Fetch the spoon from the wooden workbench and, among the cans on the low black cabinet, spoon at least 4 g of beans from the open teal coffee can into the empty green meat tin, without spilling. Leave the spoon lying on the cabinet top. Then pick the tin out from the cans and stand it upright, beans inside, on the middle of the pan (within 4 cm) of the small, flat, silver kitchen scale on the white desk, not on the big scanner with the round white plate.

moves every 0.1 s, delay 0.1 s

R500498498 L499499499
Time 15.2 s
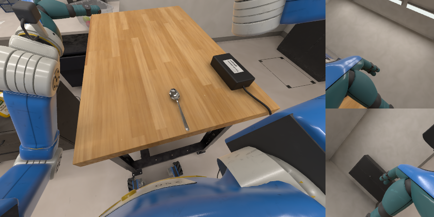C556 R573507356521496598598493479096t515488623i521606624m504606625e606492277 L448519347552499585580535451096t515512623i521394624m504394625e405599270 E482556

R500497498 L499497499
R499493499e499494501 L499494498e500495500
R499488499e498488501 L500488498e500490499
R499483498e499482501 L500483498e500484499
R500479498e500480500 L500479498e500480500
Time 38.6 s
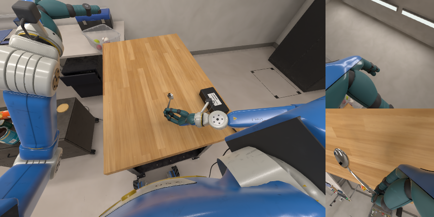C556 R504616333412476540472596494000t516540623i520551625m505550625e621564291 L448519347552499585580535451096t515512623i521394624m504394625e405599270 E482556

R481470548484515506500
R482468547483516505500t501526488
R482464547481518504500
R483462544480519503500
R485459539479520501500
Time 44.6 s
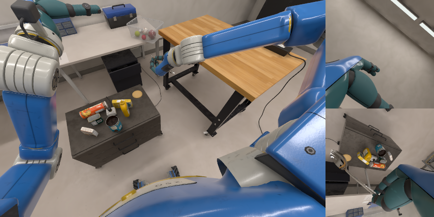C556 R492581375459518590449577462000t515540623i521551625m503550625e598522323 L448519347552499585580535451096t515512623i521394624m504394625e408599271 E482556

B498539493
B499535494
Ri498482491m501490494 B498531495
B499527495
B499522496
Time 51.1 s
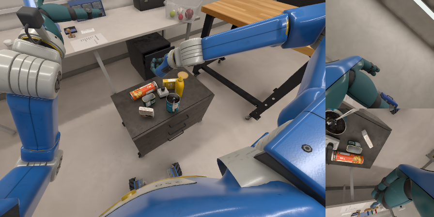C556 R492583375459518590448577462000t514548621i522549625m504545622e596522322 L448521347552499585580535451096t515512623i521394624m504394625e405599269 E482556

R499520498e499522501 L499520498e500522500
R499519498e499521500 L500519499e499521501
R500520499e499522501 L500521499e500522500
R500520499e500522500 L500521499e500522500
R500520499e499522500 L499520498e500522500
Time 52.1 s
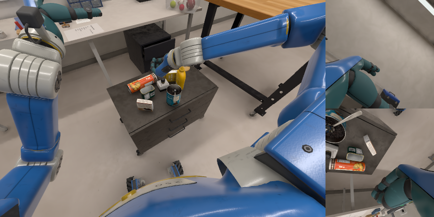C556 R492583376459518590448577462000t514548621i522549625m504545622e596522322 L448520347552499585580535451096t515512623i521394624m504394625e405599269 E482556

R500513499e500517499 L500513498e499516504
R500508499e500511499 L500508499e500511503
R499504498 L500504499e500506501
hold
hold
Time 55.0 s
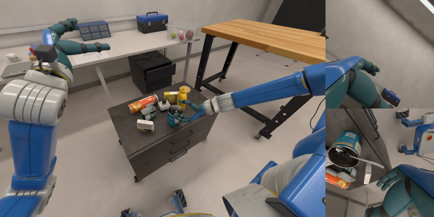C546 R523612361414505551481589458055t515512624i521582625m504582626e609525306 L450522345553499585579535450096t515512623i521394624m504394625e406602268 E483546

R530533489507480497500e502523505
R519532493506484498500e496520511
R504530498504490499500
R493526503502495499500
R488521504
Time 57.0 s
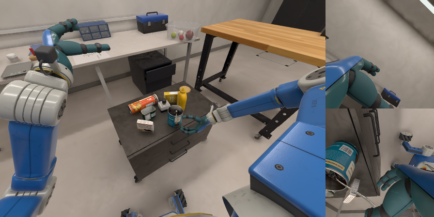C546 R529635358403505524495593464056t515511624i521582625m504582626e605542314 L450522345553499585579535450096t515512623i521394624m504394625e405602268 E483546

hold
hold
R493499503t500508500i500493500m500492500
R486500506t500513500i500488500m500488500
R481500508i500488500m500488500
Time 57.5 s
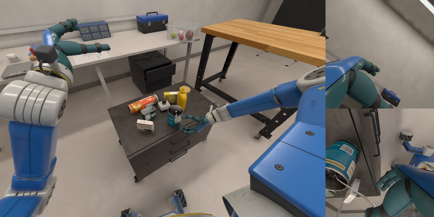C546 R527636359403504524495593464050t515514624i521579626m504579626e605542314 L450522345553499585579535450096t515512623i521394624m504394625e405602268 E483546

R482500508t500504499i500497499m500499499
R485500506t501513497i500492498m500496498
R489500503t500501500i500498500m500498500
R494499501t501510498i499491499m500493499
Rt499496502i500501501m500499501
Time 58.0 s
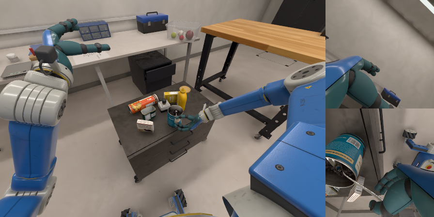C546 R520636362403504524495593464026t516528623i521568625m504570625e600545318 L450522345553499585579535450096t515512623i521394624m504394625e405602268 E483546

Rt500506499i500496499m500498499
Rt499495502i500504501m500502501
Rt500497501
Rt500498501i500502501m500500501
Rt500505500i500496500m500495500
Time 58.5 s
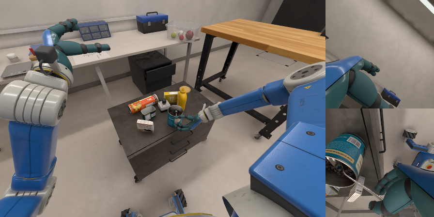C546 R520636362403505524495593464027t515526625i521568625m504569625e600545319 L450522345553499585579535450096t515512623i521394624m504394625e405602268 E483546

hold
Rt500505500i500495500m500495500
Rt500504500i500495500m500495500
Rt500504500i500495500m500495500
Rt500504500i500495500m500495500
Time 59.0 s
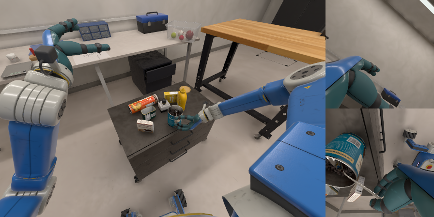C546 R520636362403505524495593464012t515533624i521561625m504561625e600545319 L450522345553499585579535450096t515512623i521394624m504394625e405602268 E483546

Rt500504500i500495500m500495500
Rt500504500i500495500m500495500
Rt500505500i500495500m500495500
Rt500505500i500494500m500495500
Rt500505500m500495500
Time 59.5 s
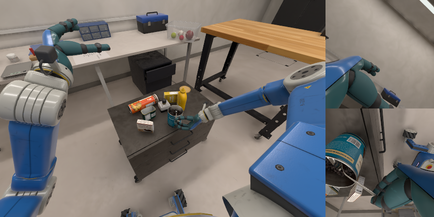C546 R520636362403505524495593464001t515538625i521555626m504554626e600545319 L450522345553499585579535450096t515512623i521394624m504394625e405602268 E483546

Rt500507498i500495498m501498499
Rt502518492i499489494m501495496
Rt503529485i498482490m501491494
Rt503529484i498481490
Rt503529486m500490495
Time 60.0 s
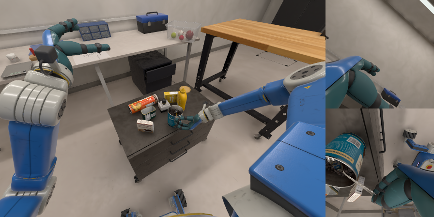C546 R520636362403505524495593464000t516541624i523552625m504553625e600545319 L450522345553499585579535450096t515512623i521394624m504394625e405602268 E483546

Rt503528486
Ri497481491
hold
hold
hold
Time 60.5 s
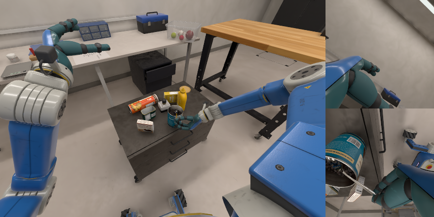C546 R520636362403505524495593464000t515541624i521552625m503553625e600545319 L450522345553499585579535450096t515512623i521394624m504394625e405602268 E483546

hold
hold
hold
hold
hold
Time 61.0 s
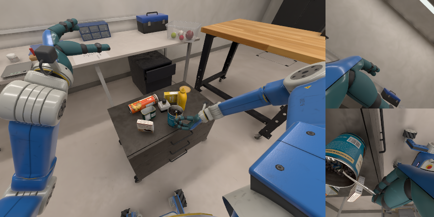C546 R520636362403505524495593464000t515541624i521552625m503553625e600545319 L450522345553499585579535450096t515512623i521394624m504394625e405602268 E483546

hold
hold
hold
hold
R500491499498500501500
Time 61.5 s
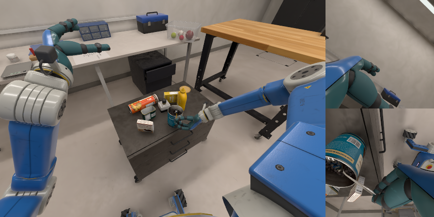C546 R520636362403505524495593464000t515541624i521552625m503553625e600545319 L450522345553499585579535450096t515512623i521394624m504394625e405602268 E483546

R499483500496501501500e498488501
R496476501493504502500i498480490m502490495e498483500
R491474502490508504500
R486474504487514506500
R482475507486518507500
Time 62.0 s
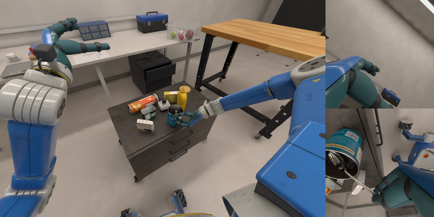C546 R518627363405504532488588454000t516541624i521553625m504552625e600539318 L450522345553499585579535450096t515512623i521394624m504394625e405602268 E483546

R481477509485521508500
R482478510485522508500
R483478512485523508500
R485479514485523508500
R487480516485523508500
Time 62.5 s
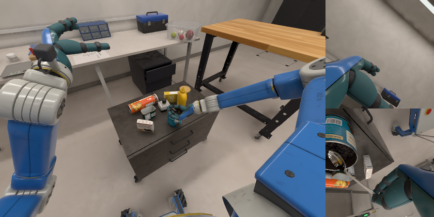C546 R509616371424505564456570443000t516541624i521553625m504552625e603537316 L450522345553499585579535450096t515512623i521394624m504394625e405602269 E483546

R489481516485522508500
R492484514487519507500
R494487511490515506500
R497492506494508503500
R499496501498503501500
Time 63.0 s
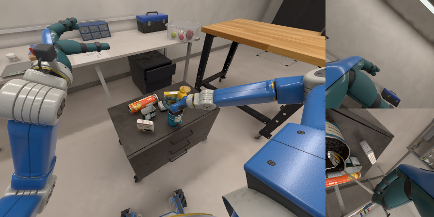C546 R506609379448515584430549448000t516541624i521553625m504552625e606544314 L450522345553499585579535450096t515512623i521394624m504394625e405602269 E483546

hold
hold
hold
R497508498500499499500
R494517497500499498500
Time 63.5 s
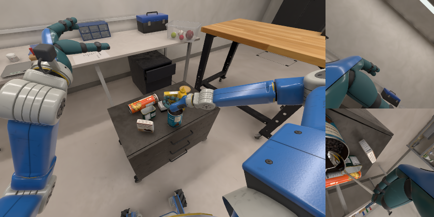C546 R506610379448515584430549448000t516541624i521553625m504552625e606545314 L450521345553499585579535450096t515512623i521394624m504394625e405602269 E483546

R493521496500499497500
R496519497
R498516498500500499500
R500514498
R500512498500500499500
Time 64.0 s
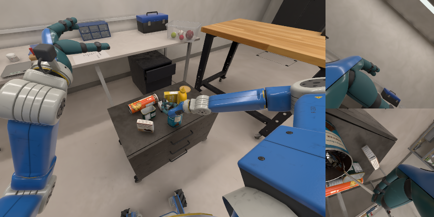C546 R504619378448517584432551447000t516541624i521552625m504552625e604552315 L450522345553499585579535450096t515512623i521394624m504394625e405602269 E483546

R499513498502500497500
R494514496505500492500e500534493
R492515494507500487500e501547487
R493514494509500484500e498548486
R495513496510500482500
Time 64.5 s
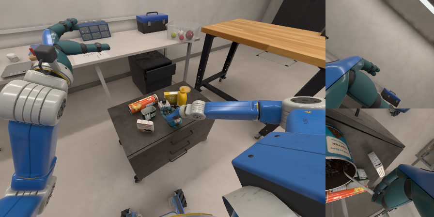C546 R502628377450518585442566452000t516541624i521552625m504552625e604571311 L450522345553499585579535450096t515512623i521394624m504394625e405602268 E483546

R496512498510501483500
R496510498510501484500
R495508497510500484500
R494506496510500483500
R492505494510501483500
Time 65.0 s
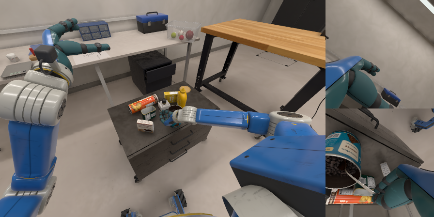C546 R500634376455517588463586465000t516541624i521553625m504552625e600580310 L450522345553499585579535450096t515512623i521394624m504394625e405602268 E483546

R489504493510501483500
R489505493511501482500
R490507494512501483500
R491506495514502488500
R493504496516503493500
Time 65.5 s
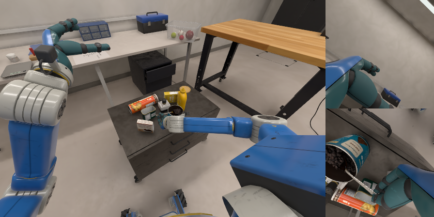C546 R495637373462509592492599487000t516541624i521553625m504551625e589589313 L450522345553499585580535450096t515512623i521394624m504394625e406602268 E483546

R494501496514503496500i498479489m501492495
R495498497510503497500
R498497498501501495500
R500497498492498493500
R501495498486496491500
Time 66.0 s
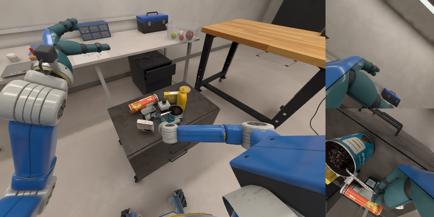C546 R494637372464502593499600498000t516541624i521553625m505551624e585595311 L450522345553499585579535450096t515512623i521394624m504394625e406602268 E483546

R501495498484496490500
R501495499486496490500
R500497499491497492500
R499500499501499494500
R498503498510501496500
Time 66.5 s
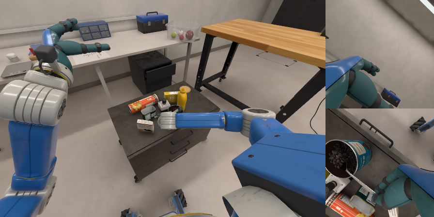C546 R494637372461525589516597479000t516541624i521553625m505551624e583585319 L450522345553499585580535450096t515512623i521394624m504394625e406602268 E483546

R498505498515502497500
R498504499514502498500
R499501500509501499500
hold
R500498499
